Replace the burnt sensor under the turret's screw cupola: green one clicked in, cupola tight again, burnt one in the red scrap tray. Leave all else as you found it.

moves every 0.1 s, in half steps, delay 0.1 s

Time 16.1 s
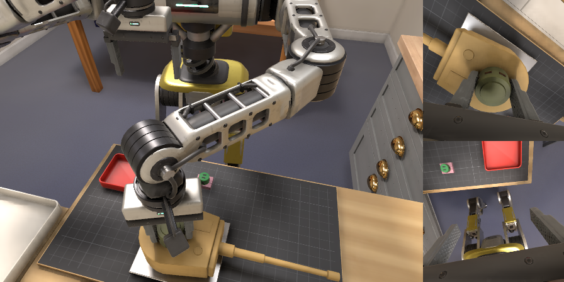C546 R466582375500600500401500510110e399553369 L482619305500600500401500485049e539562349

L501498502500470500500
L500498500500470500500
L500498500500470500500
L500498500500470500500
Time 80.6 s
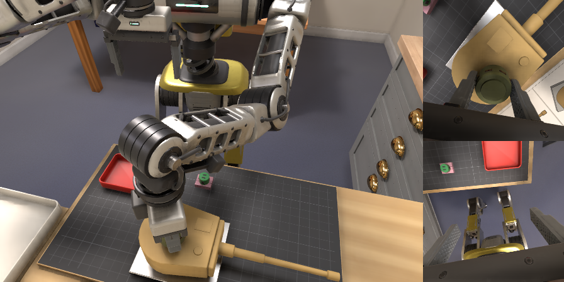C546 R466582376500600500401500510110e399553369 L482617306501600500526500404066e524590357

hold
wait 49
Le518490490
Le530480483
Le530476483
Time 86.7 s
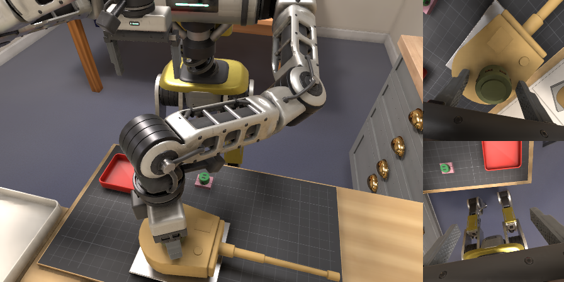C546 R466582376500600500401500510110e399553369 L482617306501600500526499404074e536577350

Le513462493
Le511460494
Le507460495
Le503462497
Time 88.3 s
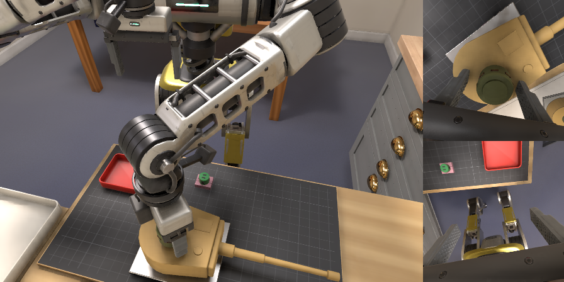C546 R466582376500600500401500510110e399553369 L482617306501600500550500414074e533542352

L503498497501474502500e459464523
L502498499501484502500
L500500500500496500500
hold
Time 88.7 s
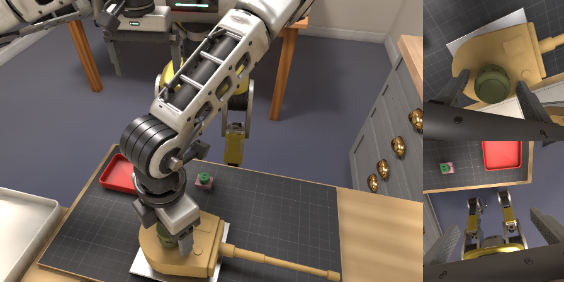C546 R466582376500600500401500510110e399553369 L482617305500600500565500424074e525534356

hold
hold
hold
L501502502
hold
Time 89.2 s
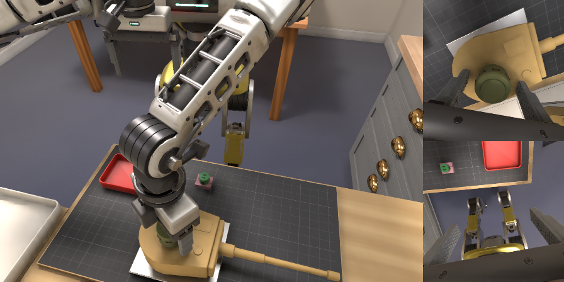C546 R466582376500600500401500510110e399553369 L482617305500600500564500424074e525534356

hold
L500498500500500500494
hold
L499500498500500500494
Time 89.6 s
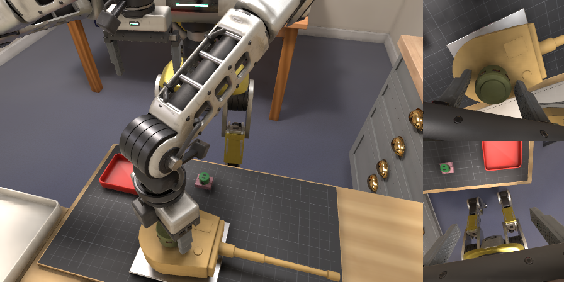C546 R466582376500600500401500510110e399553369 L482617306500600500564500423068e525534356

hold
L500500500500500500494
hold
L500500500500500500494
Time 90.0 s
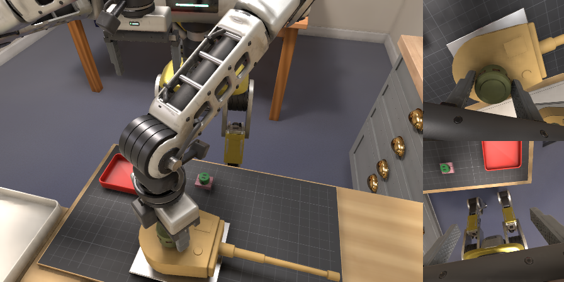C546 R466582376500600500401500510110e399553369 L482617306500600500564500423056e525534356

hold
L502500499500500500494
hold
hold
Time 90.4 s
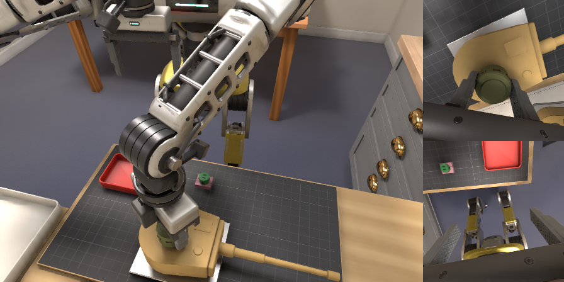C546 R466582376500600500401500510110e399553369 L482617306500600500564500423049e525534356

L502500499500500500504
hold
hold
L500500500
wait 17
L501500497
L501500497500498500500
hold
hold
hold
hold
hold
hold
hold
hold
hold
hold
hold
hold
hold
L500500500
hold
hold
hold
hold
L501500497
hold
hold
hold
hold
hold
hold
hold
hold
hold
hold
hold
hold
hold
L500500500
hold
hold
hold
hold
L500500500500500500525
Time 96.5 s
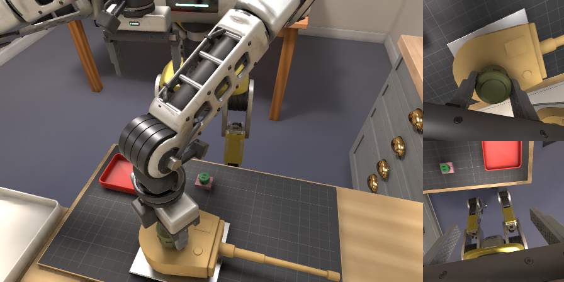C546 R466582376500600500401500510110e399553369 L482617306500600500565500424049e525534356

hold
hold
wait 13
L499500498
hold
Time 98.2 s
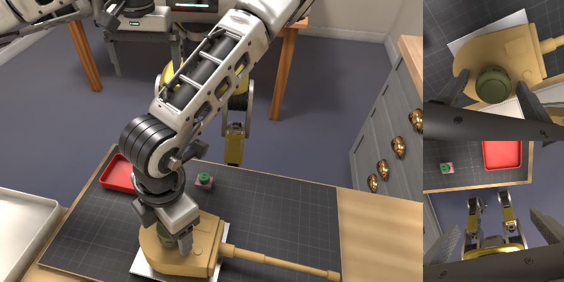C546 R466582376500600500401500510110e399553369 L482617306500600500565500424074e525534356

hold
hold
L502500499500512500500
L502500499500528500500
L500500500500536500500
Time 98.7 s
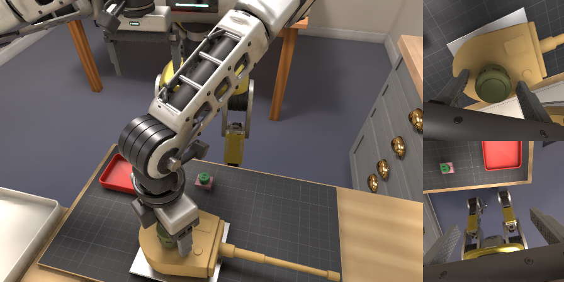C546 R466582376500600500401500510110e399553369 L482617305500600500562500422074e525534356

L498500501500538500500
L500500500500540500500
L501500502500538500500
L501500502502526499500
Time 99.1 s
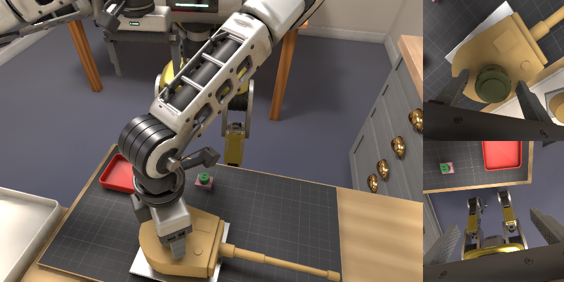C546 R466582376500600500401500510110e399553369 L482617305500600500537500407074e527535355

L498500501502512499500
hold
L500500500
hold
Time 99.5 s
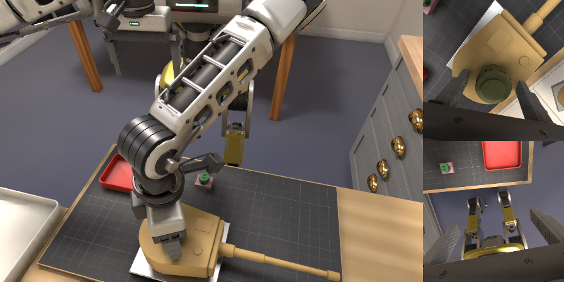C546 R466582376500600500401500510110e399553369 L482617306501600501526501403074e527536355

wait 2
L500500500500500500494
hold
L500500500500500500494
hold
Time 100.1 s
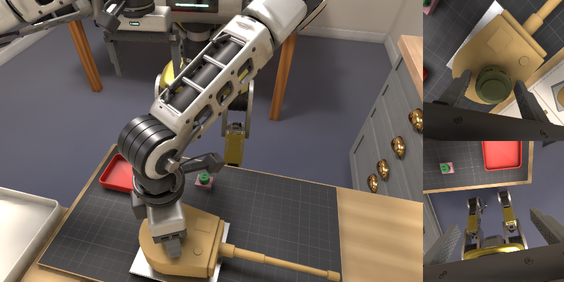C546 R466582376500600500401500510110e399553369 L482617306501600501526501403068e527536355

L500500500500500500494
hold
L500500500498500501494
hold
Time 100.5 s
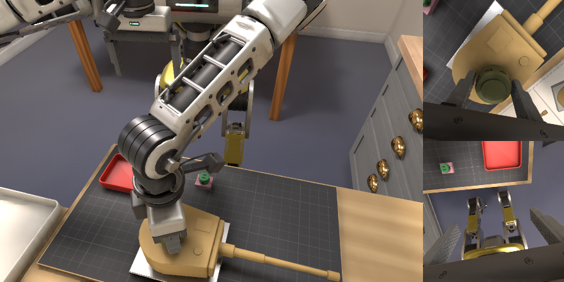C546 R466582376500600500401500510110e399553369 L482617306501600501526501403055e527536355

L500500500500500500494
hold
hold
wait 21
L500500500500492500500
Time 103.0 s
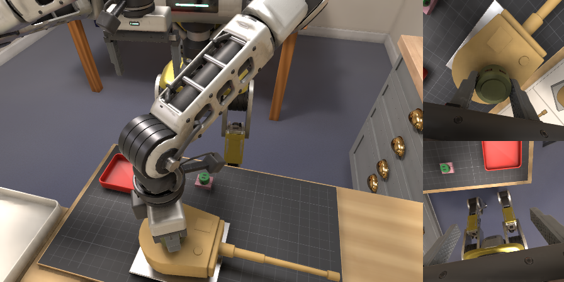C546 R466582376500600500401500510110e399553369 L482617306501600500526500403049e528536355

L500500500500472500500
L500500500500454500500
L500500500500454500500
L500500500500474500500
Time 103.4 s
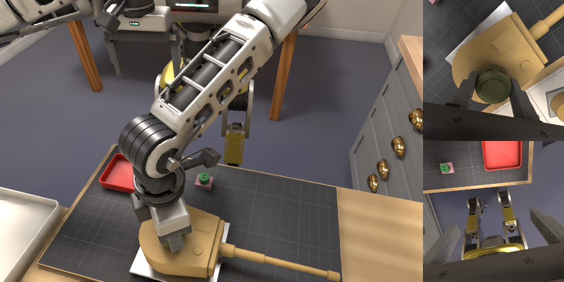C546 R466582376500600500401500510110e399553369 L482617306500600500544500410049e527535355

hold
hold
L500500500500500500525
hold
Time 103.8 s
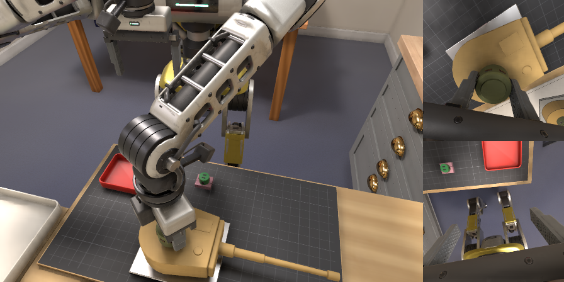C546 R466582376500600500401500510110e399553369 L482617306500600500554500416049e527535355

hold
hold
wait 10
L500500500500508500500
L500500500500530500500
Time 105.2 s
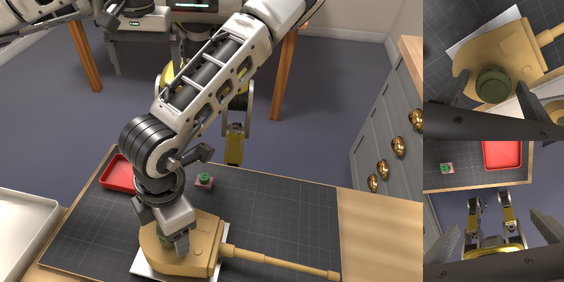C546 R466582376500600500401500510110e399553369 L482617306500600500554500416074e527535355

L500500500500552500500
L500500500502560499500
L500500500502562499500
L500500500500562500500
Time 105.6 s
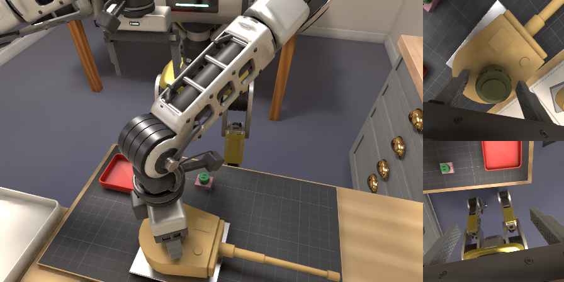C546 R466582376500600500401500510110e399553369 L482617306501600500524500403074e529537354

L500500500500560500500
L500500500500560500500
L500500500500560500500
L502500499500560500500
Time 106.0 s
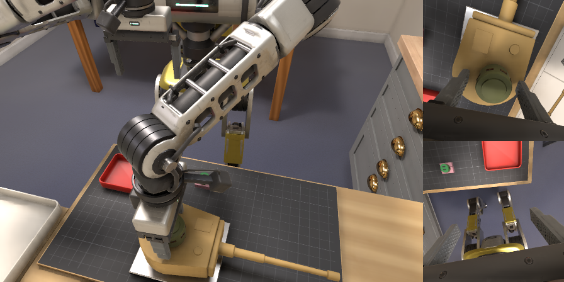C546 R466582376500600500401500510110e399553369 L482617306501600500483500401074e531539353

L500500500500562500500
L500500500502562499500
L500502500502560499500
L500500500500560500500
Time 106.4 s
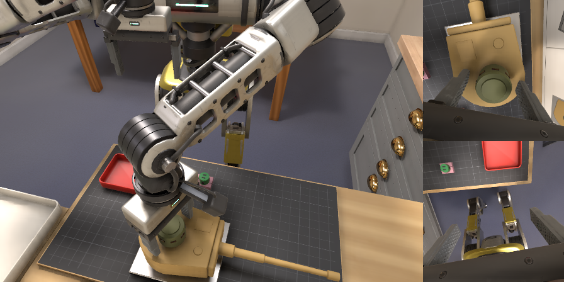C546 R466582376500600500401500510110e399553369 L482617306501600500441500420074e533541352

L500500500500560500500
L500500500500560500500
L500500500500562500500
L500500500499562498500
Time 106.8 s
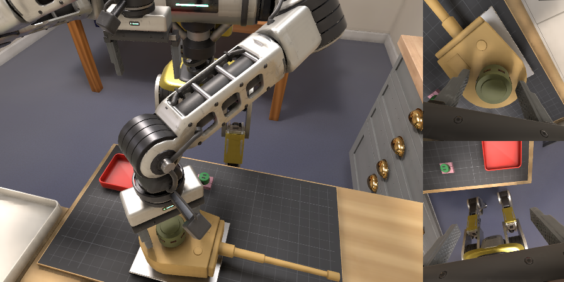C546 R466582376500600500401500510110e399553369 L482617306501600500411501454074e534543351

L500500500499552498500
L500500500502530499500
hold
hold
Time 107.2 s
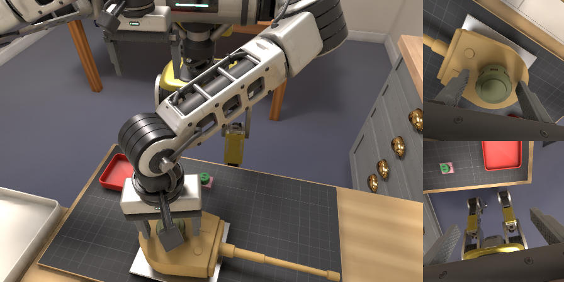C546 R466582376500600500401500510110e399553369 L482617305502600499400502493074e535545351

hold
hold
L500500500
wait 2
L498500501500500500494
hold
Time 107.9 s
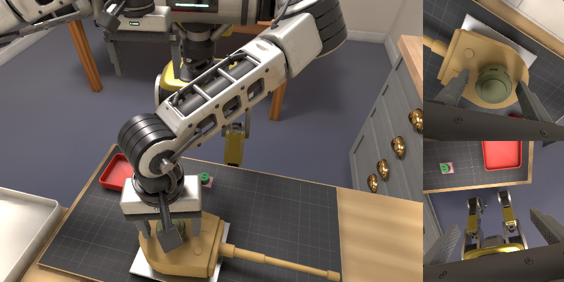C546 R466582376500600500401500510110e399553369 L482617306502600500400502495074e535545351

L500500500500500500494
hold
L500500500500500500494
L500500500
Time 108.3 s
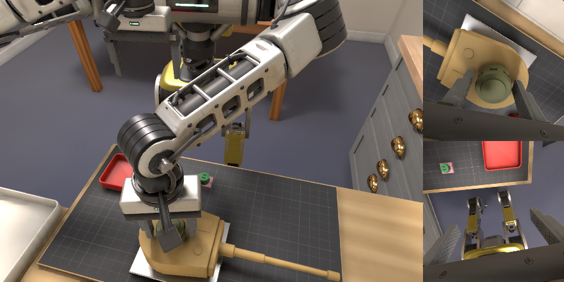C546 R466582376500600500401500510110e399553369 L482617306502600500400502495062e535545351

L500500500500500500494
hold
L500500500500500500494
hold
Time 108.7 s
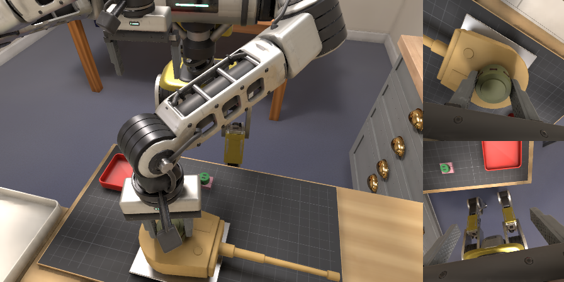C546 R466582376500600500401500510110e399553369 L482617306502600500400502495050e535545351

L500500500500500500494
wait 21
L500500500500490500500
L500500500498464501500
L500500500498438501500
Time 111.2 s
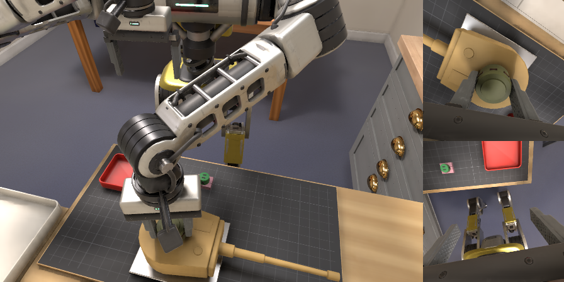C546 R466582376500600500401500510110e399553369 L482617306502600500400502492049e535545351

L500500500500428500500
L500500500500426500500
L500500500498426501500
L500500500498426501500
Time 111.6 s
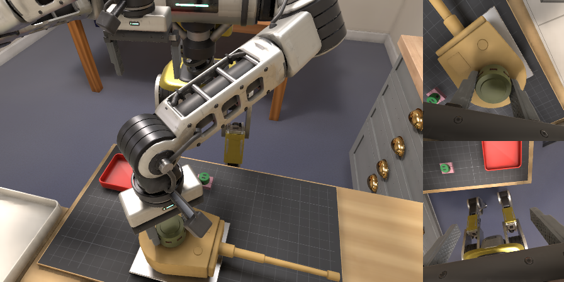C546 R466582376500600500401500510110e399553369 L482617306502600500413502451049e535545351

L502500499500428500500
L500500500500428500500
L500500500498426501500
L500500500498426501500
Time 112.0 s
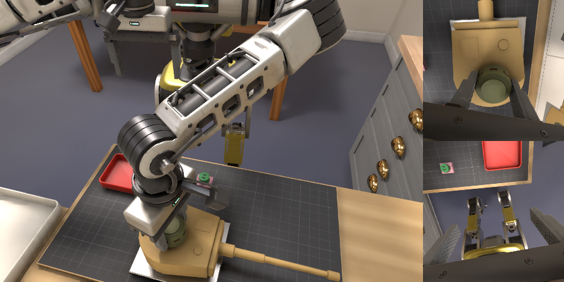C546 R466582376500600500401500510110e399553369 L482617306502600500458501409049e534544351

L500500500500426500500
L500500500500432500500
L500500500498444501500
L500500500498456501500
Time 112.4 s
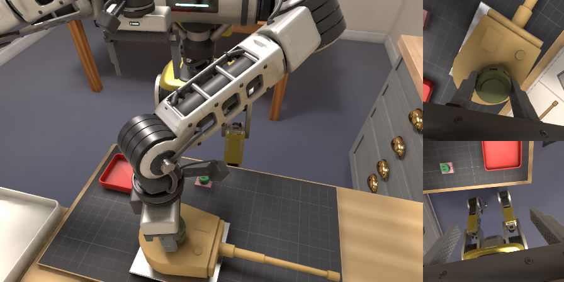C546 R466582376500600500401500510110e399553369 L482617306501600501505500400049e534543351

L500500500500460500500
L500500500500464500500
L500500500500480500500
L500500500500494500500
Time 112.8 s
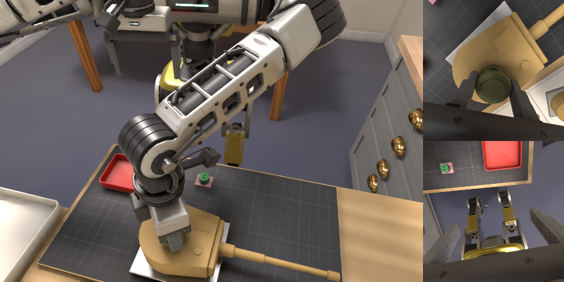C546 R466582376500600500401500510110e399553369 L482617306501600500541500409049e534543351

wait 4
L500498500
hold
L499498498
L499498498
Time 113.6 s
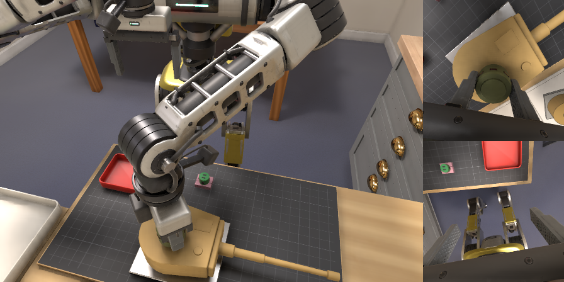C546 R466582376500600500401500510110e399553369 L482617306501600500544500410048e534542351

hold
L498496501
hold
hold
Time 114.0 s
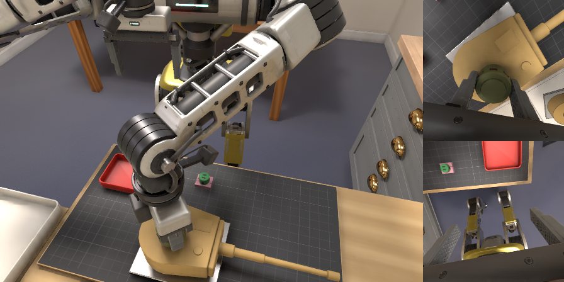C546 R466582376500600500401500510110e399553369 L482616306501600500544500410048e534542351

hold
L500498500
hold
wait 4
L502498499500500500490
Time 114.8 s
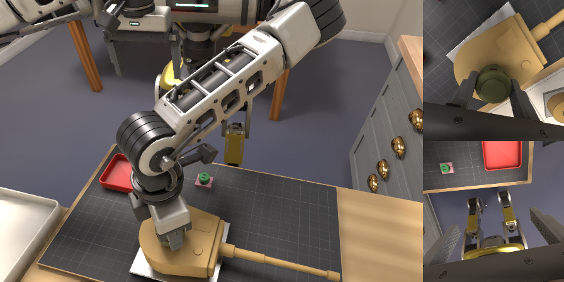C546 R466582376500600500401500510110e399553369 L482616306501600500544500410048e534542352

L502496499
L500494500
L500490500
L500486500
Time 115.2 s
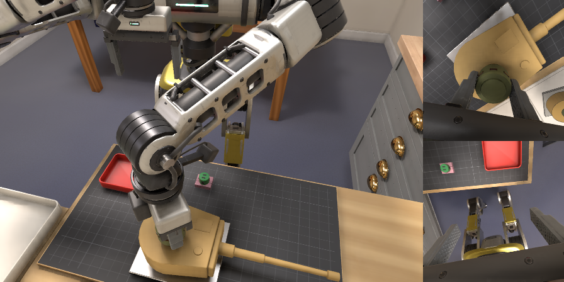C546 R466582376500600500401500510110e399553369 L482615306501600500544500410048e534542352

L500482500
L499480503
L499476503
L501474502
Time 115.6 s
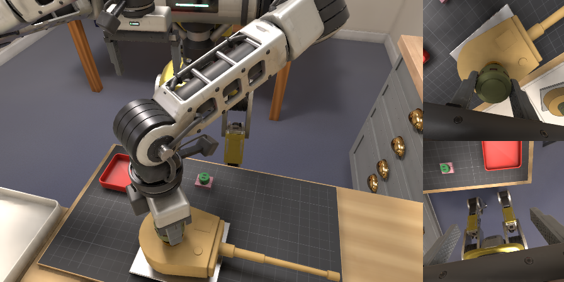C546 R466582376500600500401500510110e399553369 L482611306501600500544500410048e534540352

L500470500
L502468499
L506470500
L518472498
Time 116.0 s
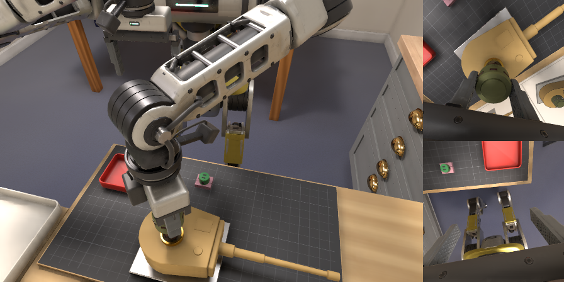C546 R466582376500600500401500510110e399553369 L482604306501600500544500410048e535537353

L542472498
R500500500500500500460 L563474497e551472507
R501502496500500500460 L569482497
R499504492500500500468e493490505 L567488497
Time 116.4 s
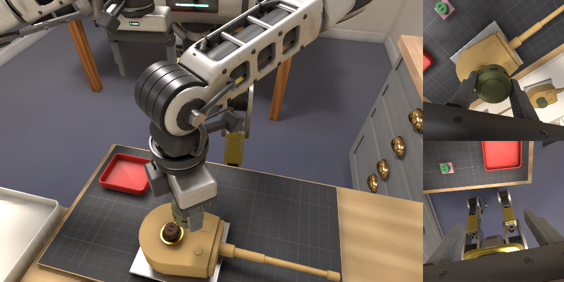C546 R466582376500600500401500510093e399553369 L490599305501600500544499410048e542533354

R502506482e492478507 L561494499
R506508475500502500500e494476508 L558498503
R507512466e496480506 L561498504
R506516457500502500500e498480505 L566496506
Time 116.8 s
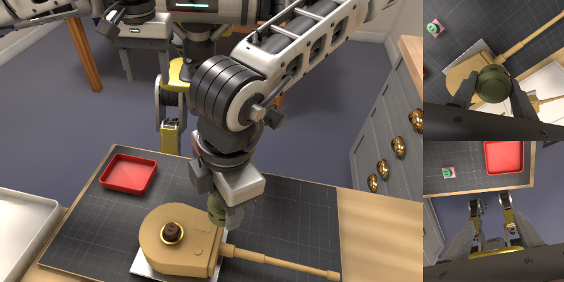C546 R467584372500600500401500511061e398550370 L504598305501600500544500410048e554530356

R505518449e501484504 L566496506
R506520445500504500500 L563500505
R507520442 L560498502
R506522440498502501500 L561498504e542494517
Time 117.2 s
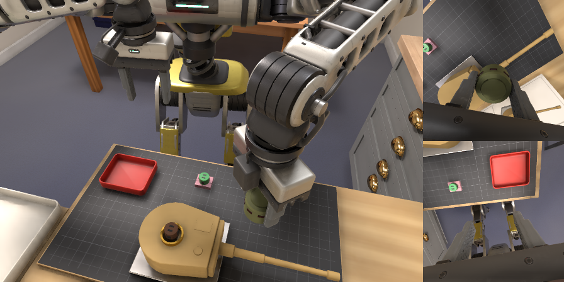C546 R468587361500600501401500513061e398547370 L518597306501600500544500410048e565529359

R508520440497502499500 L563498505
R508520440499504498500 L563496505
R508520440500504500500 L558496503
R508520440 L549498502
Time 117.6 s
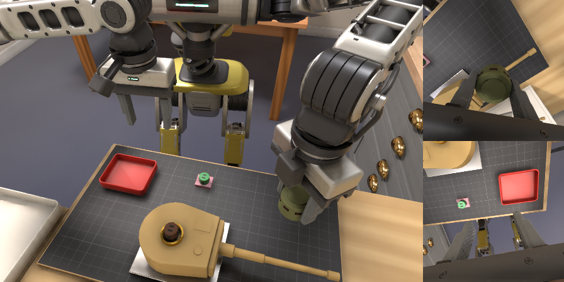C546 R470593346500600501401500515061e401550368 L533596307501600500544500410048e575529363

R507522442498502501500 L541500502
R505522443500504500500 L533502503
R505518441 L522502503e519510506
R506518440497502499500 L513500502
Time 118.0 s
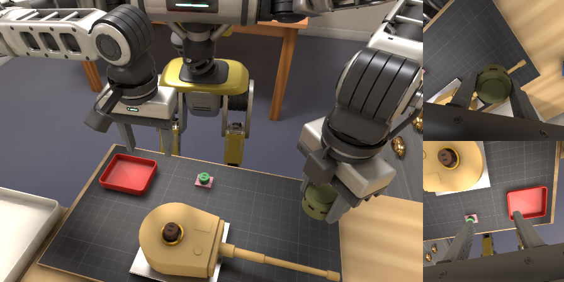C546 R471597334500600501401500517061e407553365 L542596308501600500544500410048e581530366

R506518440497504499500 L506500500
R507520442
R507518447498502501500
R507516453498502501500
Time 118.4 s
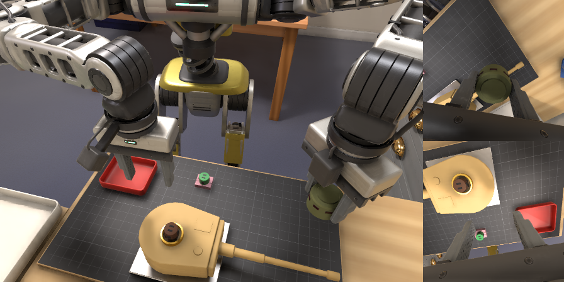C546 R473601321500600501402500519061e413555363 L543596308501600500544500410048e583531367

R507512461500502500500
R506508470500502500500
R504504482
R503502490
